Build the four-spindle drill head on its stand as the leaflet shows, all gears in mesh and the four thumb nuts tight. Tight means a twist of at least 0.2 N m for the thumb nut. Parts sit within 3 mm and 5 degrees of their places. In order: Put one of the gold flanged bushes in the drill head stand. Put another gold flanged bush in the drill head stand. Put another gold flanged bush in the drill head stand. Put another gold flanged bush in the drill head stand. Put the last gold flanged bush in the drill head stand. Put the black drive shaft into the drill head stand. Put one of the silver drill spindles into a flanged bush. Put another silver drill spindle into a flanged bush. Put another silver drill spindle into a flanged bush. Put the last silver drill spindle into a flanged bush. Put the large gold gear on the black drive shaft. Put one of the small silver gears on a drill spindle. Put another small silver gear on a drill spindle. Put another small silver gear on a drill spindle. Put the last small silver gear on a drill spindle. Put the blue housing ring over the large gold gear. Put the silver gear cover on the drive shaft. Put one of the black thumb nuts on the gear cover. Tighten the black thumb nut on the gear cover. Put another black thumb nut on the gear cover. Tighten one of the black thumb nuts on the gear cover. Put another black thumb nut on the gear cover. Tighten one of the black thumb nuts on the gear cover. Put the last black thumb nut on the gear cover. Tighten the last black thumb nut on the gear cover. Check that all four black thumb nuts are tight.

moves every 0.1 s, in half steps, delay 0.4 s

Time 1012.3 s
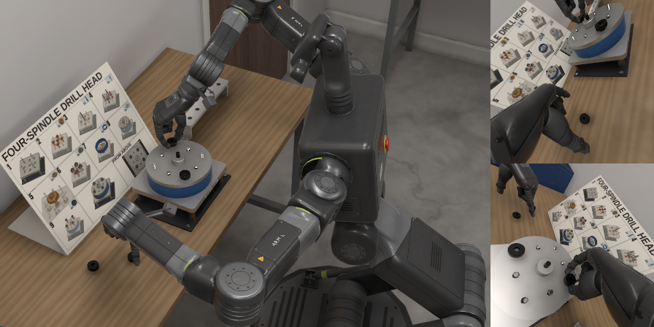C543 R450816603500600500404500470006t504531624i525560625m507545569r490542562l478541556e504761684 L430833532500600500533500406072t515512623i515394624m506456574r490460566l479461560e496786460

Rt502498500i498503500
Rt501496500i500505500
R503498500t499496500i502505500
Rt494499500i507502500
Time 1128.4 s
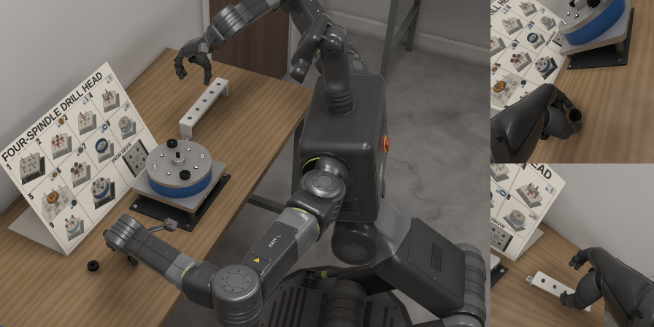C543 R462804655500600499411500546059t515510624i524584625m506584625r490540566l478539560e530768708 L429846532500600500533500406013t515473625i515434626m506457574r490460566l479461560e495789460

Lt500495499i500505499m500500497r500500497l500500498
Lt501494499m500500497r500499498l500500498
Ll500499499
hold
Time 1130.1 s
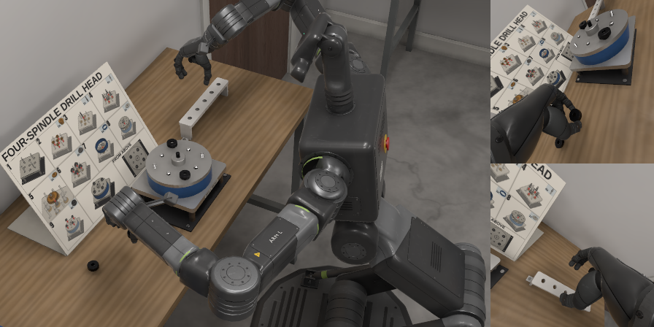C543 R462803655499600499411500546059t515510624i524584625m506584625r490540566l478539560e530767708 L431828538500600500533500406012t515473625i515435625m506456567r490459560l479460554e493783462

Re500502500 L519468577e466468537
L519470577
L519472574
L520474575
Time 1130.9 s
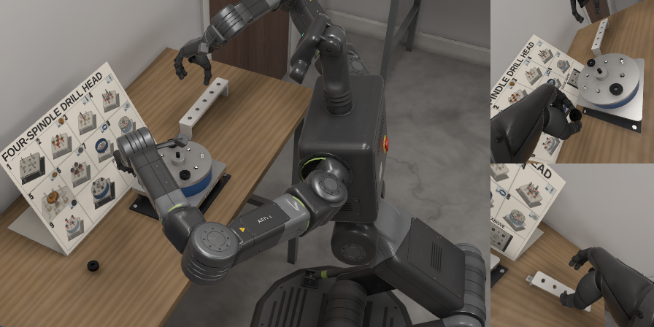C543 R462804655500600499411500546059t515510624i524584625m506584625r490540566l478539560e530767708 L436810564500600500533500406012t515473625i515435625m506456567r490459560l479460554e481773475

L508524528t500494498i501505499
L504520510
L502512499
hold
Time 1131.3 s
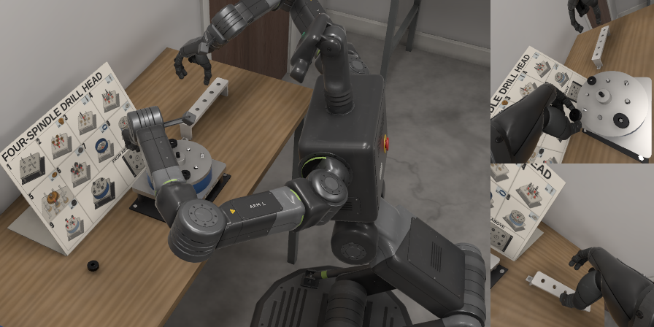C543 R462804655499600499411500546059t515510624i524584625m506584625r490540566l478539560e530767708 L439808580500600500533500406012t515473625i515435625m506456567r490459560l479460554e475768484

hold
L503498500
hold
hold
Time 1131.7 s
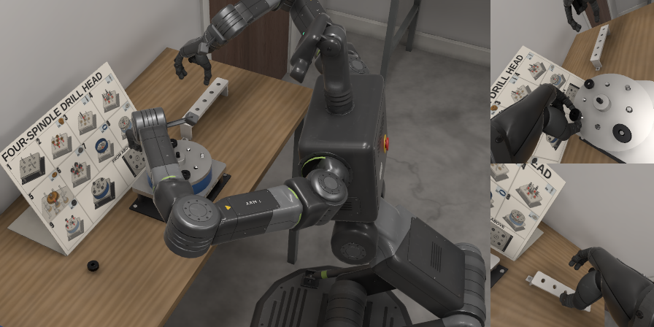C543 R462804655500600499411500546059t515510624i524584625m506584625r490540566l478539560e530767708 L440813584500600500533500406012t515472624i515435626m506456567r490459560l479460554e473769487

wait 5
L500500500
hold
L503502500
L503502500
hold
L502500499
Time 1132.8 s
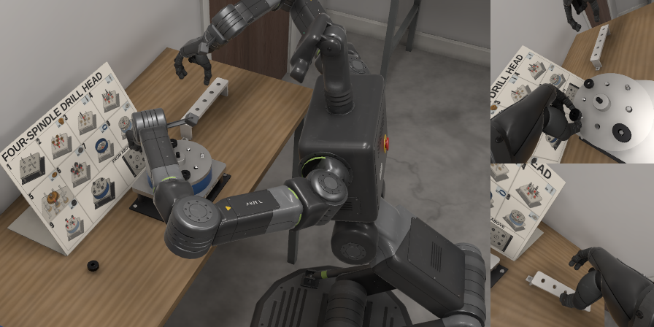C543 R462804655500600499411500546059t515510624i524584625m506584625r490540566l478539560e530767708 L440813584500600500533500406012t515472624i515435626m506456567r490459560l479460554e473769487

hold
L501500502
L501500502
L500500500
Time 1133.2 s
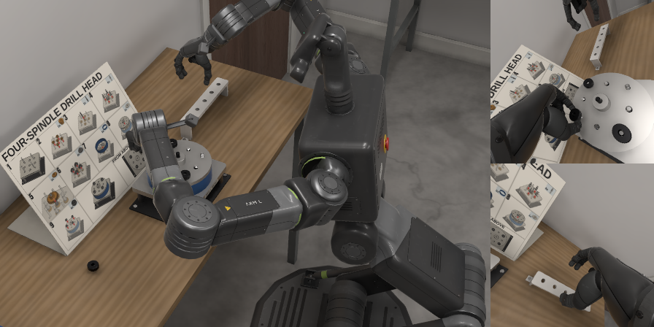C543 R462804655500600499411500546059t515510624i524584625m506584625r490540566l478539560e530767708 L440814584500600500533500406012t515472624i515435626m506456567r490459560l479460554e472769487

L502500499
L502502499
hold
L502502499
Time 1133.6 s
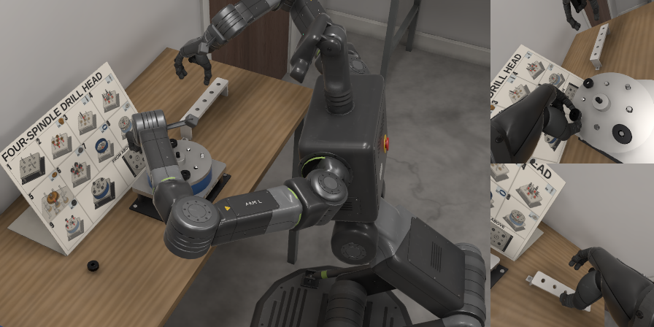C543 R462804655500600499411500546059t515510624i524584625m506584625r490540566l478539560e530767708 L440815584500600500533500406012t515472624i515435626m506456567r490459560l479460554e472769487

hold
L502502499
L503502500
L503502500
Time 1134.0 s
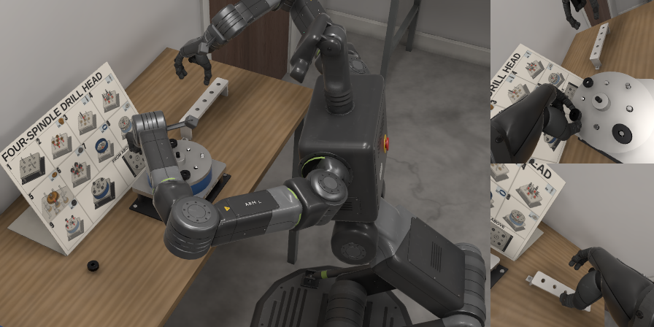C543 R462804655500600499411500546059t515510624i524584625m506584625r490540566l478539560e530767708 L440815584500600500533500406012t515472624i515435626m506456567r490459560l479460554e472770487

hold
hold
L503498500
hold
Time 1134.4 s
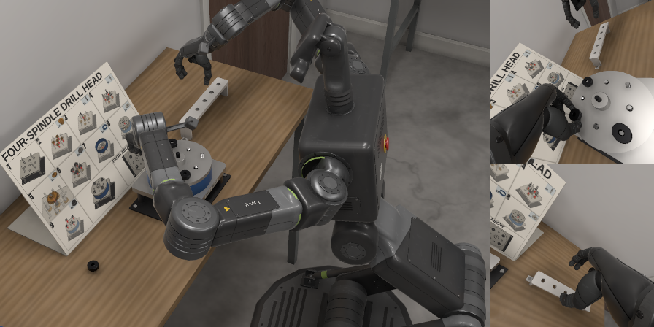C543 R462804655500600499411500546059t515510624i524584625m506584625r490540566l478539560e530767708 L439816584500600500533500406012t515472624i515435626m506456567r490459560l479460554e472770487

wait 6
Lt501490498i501510498
Lt500498499i500502499m500500502r500500501l500500501
Lt500505500i500495500m500500503r500500502l500500502
Lm500500503r500500503l500500503
Lt501503500m500500503r500500503
Li499498500
Lt502501500m500500502r500500502l501501501
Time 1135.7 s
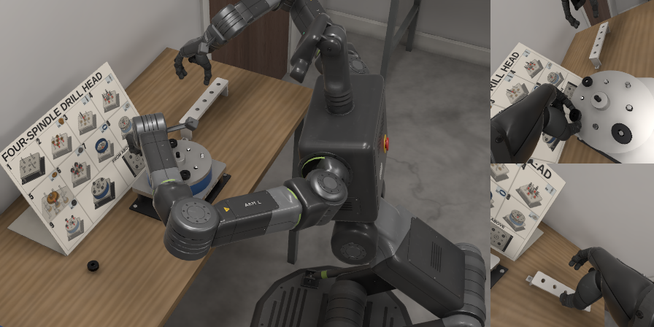C543 R462804655500600499411500546059t515510624i524584625m506584625r490540566l478539560e530767708 L440817584500600500533500406013t515473624i515435626m507457568r490459561l479460555e472770487

Lt501499500i499502500l501501501
Lt501494499i501507499m500499502r500500502l500500501
Lt500489499i501512499l500500501
Lt500487498i502513498
Lt498489498
Lt497490497l500500501
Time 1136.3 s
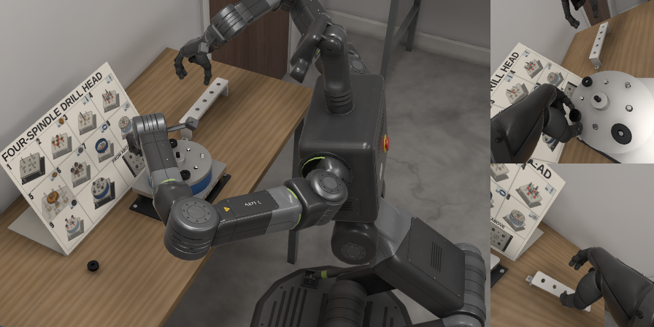C543 R462804655500600499411500546059t515510624i524584625m506584625r490540566l478539560e530767708 L440817584500600500533500406019t516477624i514430626m507457572r490459565l479460558e472770487

Lt496489498i504510497r500500501
Lt495488498i505511497m500500501
Lt495487498i506512497
Lt495486498i504512497
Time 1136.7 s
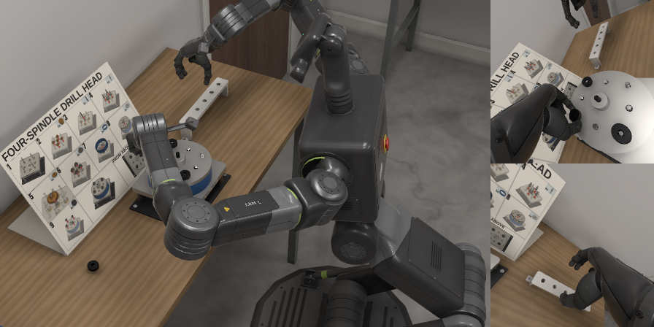C543 R462804655500600499411500546059t515510624i524584625m506584625r490540566l478539560e530767708 L440816584500600500533500406012t516472624i515435626m507456574r490459566l479460559e472770487

Lt497486498i503513497
Lt499486498i502513497
Lt500487498
Lt495499500i503501500
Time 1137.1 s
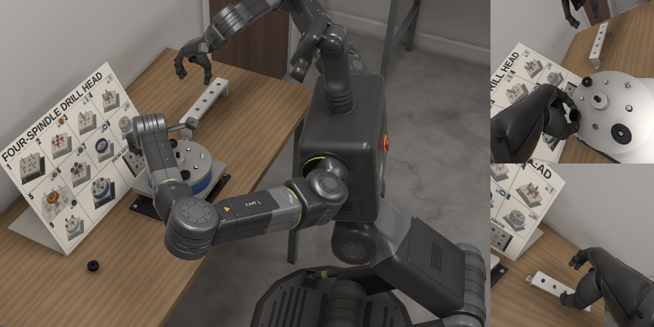C543 R462804655500600499411500546059t515510624i524584625m506584625r490540566l478539560e530767708 L440816584500600500533500406010t510471624i521436626m507456575r490459567l479460560e472770487

Lt494502500i504498500
Lt496503500i503497500
Lt502506500i498494500
Lt511508500i490492500
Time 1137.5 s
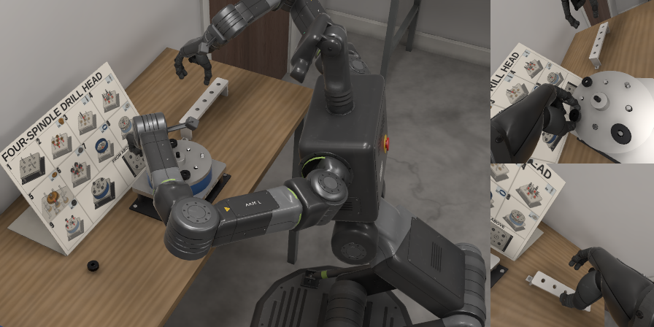C543 R462804655500600499411500546059t515510624i524584625m506584625r490540566l478539560e530767708 L440816584500600500533500406003t502466624i529441626m507456575r490459567l479460560e472770487

Lt516508500i484492500
Lt515505500i487497500
Lt509499499i493502499
Lt504492498i499509498
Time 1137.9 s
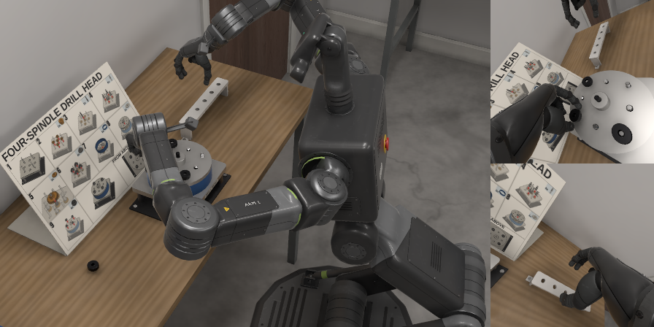C543 R462804655500600499411500546059t515510624i524584625m506584625r490540566l478539560e530767708 L439817584500600500533500406008t498469624i531438626m507456575r490459567l479460560e472770487

Lt501488498i501513498
Lt498489498i501511498
Lt497490498
Lt497489497i503510497
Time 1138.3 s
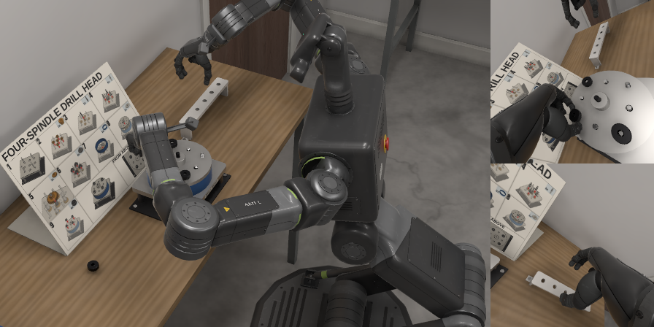C543 R462804655500600499411500546059t515510624i524584625m506584625r490540566l478539560e530767708 L440817584500600500533500406017t516476624i515432626m507456575r490459567l479460560e472770487

Lt496489497i504511497
Lt495488498i505511497
Lt495487498i505512497
Lt496486498i505513497
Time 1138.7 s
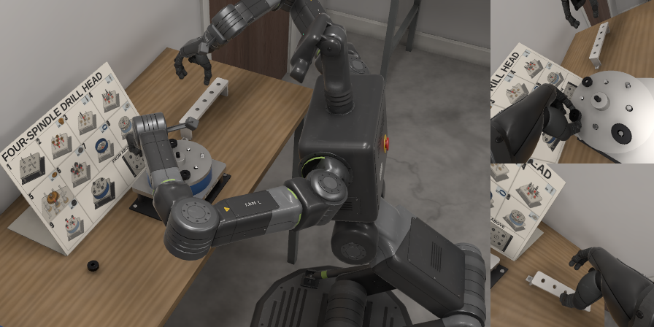C543 R462804655500600499411500546059t515510624i524584625m506584625r490540566l478539560e530767708 L440816584500600500533500406012t515473624i515436626m507456575r490459567l479460560e472770487

Lt497485498i503513497
Li501513497
Lt496497500i503502500
Lt495501500i504499500
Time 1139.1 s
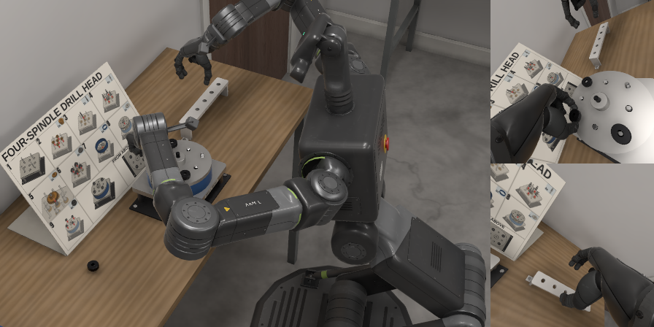C543 R462804655499600499411500546059t515510624i524584625m506584625r490540566l478539560e530767708 L440816584500600500533500406009t507470624i523437626m507456575r490459567l479460560e472770487

Lt495502500i504498500
Lt499505500i500496500
Lt507508500i493492500
Lt515509500i486492500
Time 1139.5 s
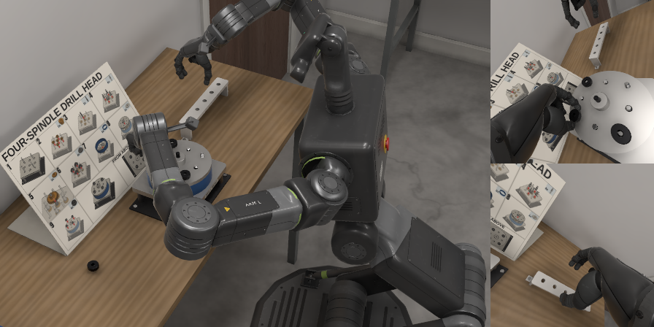C543 R462804655499600499411500546059t515510624i524584625m506584625r490540566l478539560e530767708 L440816584500600500533500406003t501466624i529441626m507456575r490459567l479460560e472770487

Lt517507500i485494500
Lt512501500i490500500
Lt505494499i496506499
Lt501488498i500512498
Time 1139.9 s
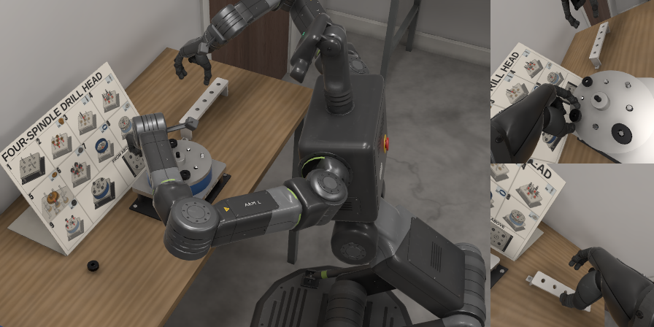C543 R462804655500600499411500546059t515510624i524584625m506584625r490540566l478539560e530767708 L440817584500600500533500406012t502472624i527434626m507456575r490459567l479460560e472770487

Lt501488498i502512498
Lt498490498
Lt497490497i503510497
Lt496489497i504511497
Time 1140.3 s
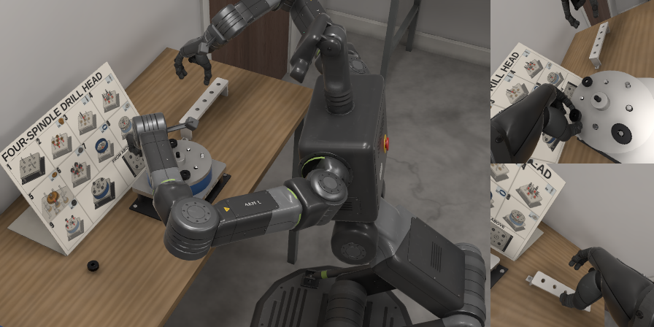C543 R462804655500600499411500546059t515510624i524584625m506584625r490540566l478539560e530767708 L440817584500600500533500406014t516474624i515434626m507456575r490459567l479460560e472770487

Lt495488498i504511497
Lt495487498i505512497
Lt496486498i505512497
Lt497486498i503513497
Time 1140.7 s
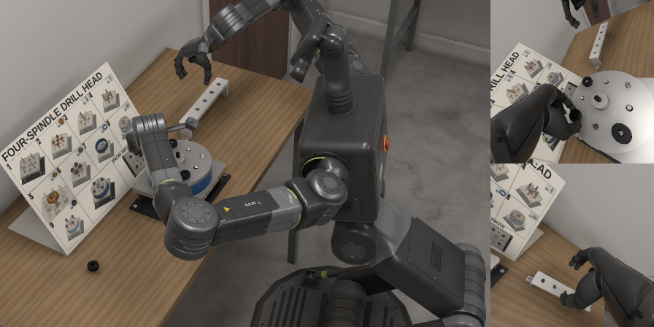C543 R462804655500600499411500546059t515510624i524584625m506584625r490540566l478539560e530767708 L440817584500600500533500406012t514472624i516436626m507456575r490459567l479460560e472770487

Lt499486498i501513497
L500498500i499512497
Lt496499500i504501500
Lt495502500i505498500
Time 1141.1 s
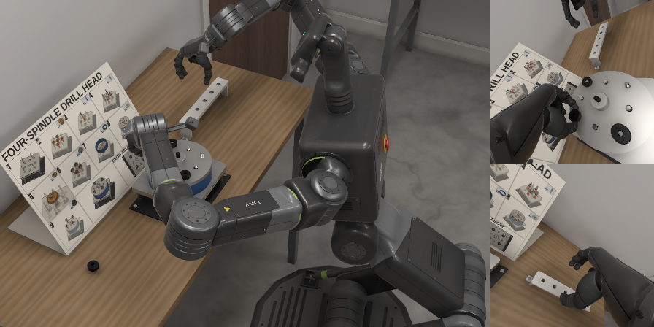C543 R462804655499600499411500546059t515510624i524584625m506584625r490540566l478539560e530767708 L440817584500600500533500406007t506469624i525438626m507456575r490459567l479460560e472770487

Lt497504500i503496500
Lt503507500i496493500
Lt511509500i488492500
Lt516507500i484493500
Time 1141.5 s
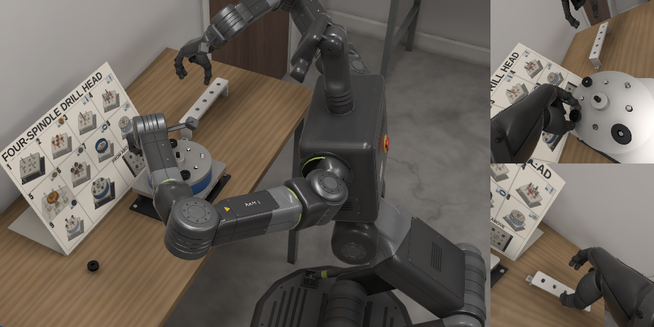C543 R462804655499600499411500546059t515510624i524584625m506584625r490540566l478539560e530767708 L440816584500600500533500406003t500466624i530441626m507456575r490459567l479460560e472770487

Lt514503500i488497500
Lt508497499i494504499
Lt503491498i499510498
Lt501487498i501513498
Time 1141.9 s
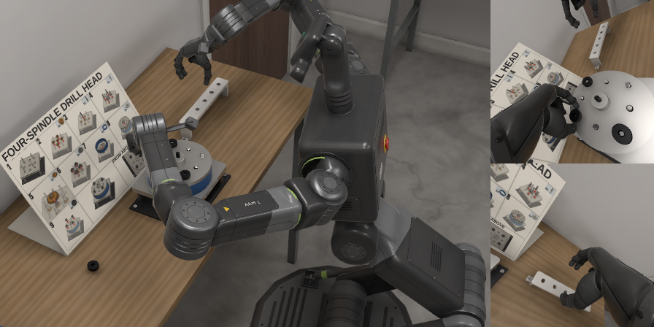C543 R462804655500600499411500546059t515510624i524584625m506584625r490540566l478539560e530767708 L439817584500600500533500406015t506474624i524433626m507456575r490459567l479460560e472770487

Lt498489498
Lt497490498i502510498
Lt496489497i503510497
Lt496488498i505510497
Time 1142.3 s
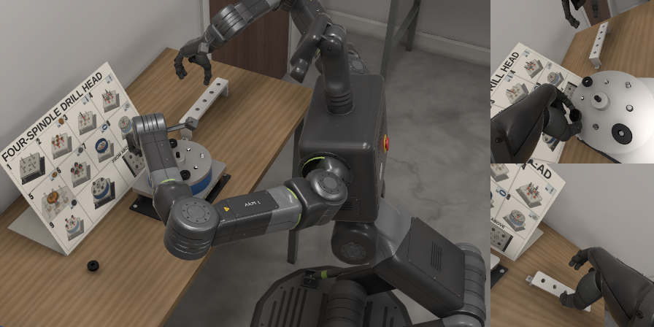C543 R462804655500600499411500546059t515510624i524584625m506584625r490540566l478539560e530767708 L439817584500600500533500406013t516473624i515435625m507456575r490459567l479460560e472770487

Lt496487498i506511497
Lt496486498i505512497
Lt497486498i504512497
Lt498486498i502513497
Lt500486498
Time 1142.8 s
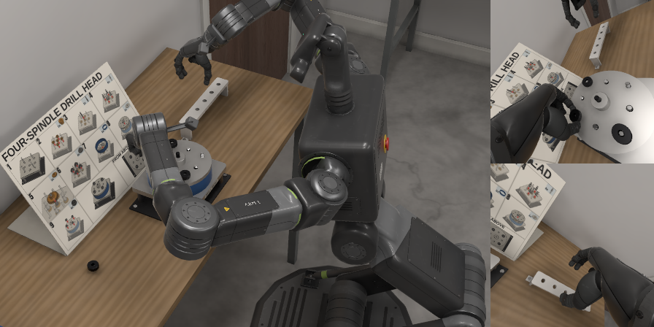C543 R462804655500600499411500546059t515510624i524584625m506584625r490540566l478539560e530767708 L439817584500600500533500406012t512472624i517436626m507456575r490459567l479460560e472770487

Lt496498500i503502500
Lt495501500i504498500
Lt496503500i504497500
L502500499t500506500i499495500
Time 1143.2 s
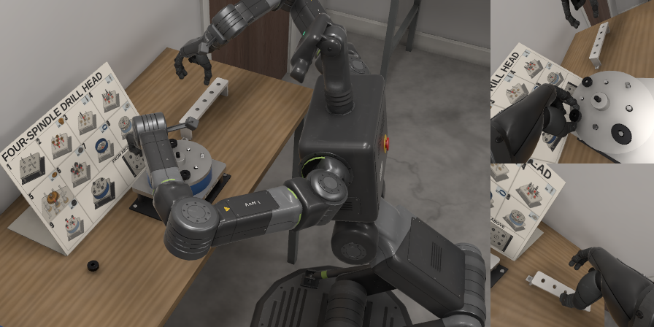C543 R462804655499600499411500546059t515510624i524584625m506584625r490540566l478539560e530767708 L440816584500600500533500406005t504468624i527440626m507456575r490459567l479460560e472770487

Lt509508500i492492500
Lt515508500i485492500
Lt516506500i485495500
Lt510500499i491501499
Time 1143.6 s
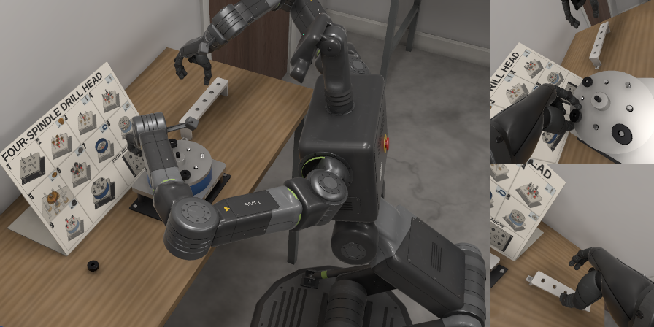C543 R462804655500600499411500546059t515510624i524584625m506584625r490540566l478539560e530767708 L439817584500600500533500406005t498467624i532439626m507456575r490459567l479460560e472770487

Lt505493499i498508499
Lt501488498i501513498
Lt498489498i502512498
hold
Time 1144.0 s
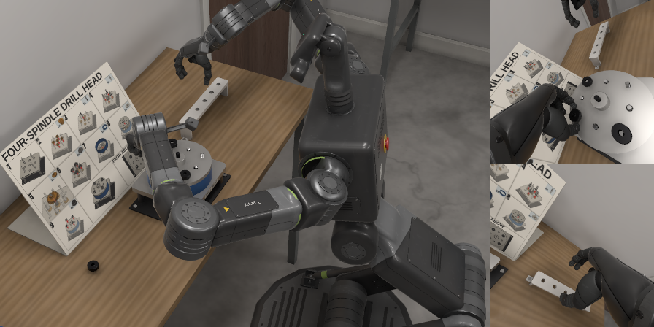C543 R462804655500600499411500546059t515510624i524584625m506584625r490540566l478539560e530767708 L440817584500600500533500406018t512476624i518430626m507456575r490459567l479460560e472770487

Lt497490498
Lt497489497i504510497
Lt495488497i505511497
Lt495487498i505512497
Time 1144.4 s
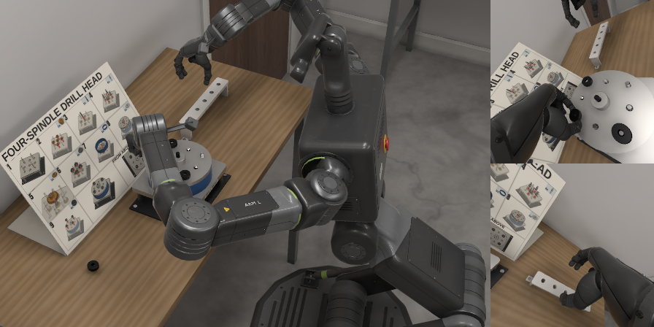C543 R462804655500600499411500546059t515510624i524584625m506584625r490540566l478539560e530767708 L439817584500600500533500406012t516473624i515436626m507456575r490459567l479460560e472770487

Lt496486498i504512497
Lt497485498i503513497
Lt499486498i502513497
Lt496497500i504503500
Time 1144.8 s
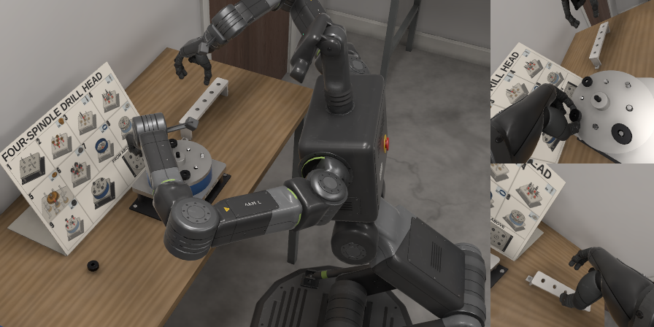C543 R462804655500600499411500546059t515510624i524584625m506584625r490540566l478539560e530767708 L440817584500600500533500406011t511472624i519436626m507456575r490459567l479460560e472770487

Lt496500500i504500500
Lt495502500i504498500
Lt498504500i501496500
Lt505507500i494493500
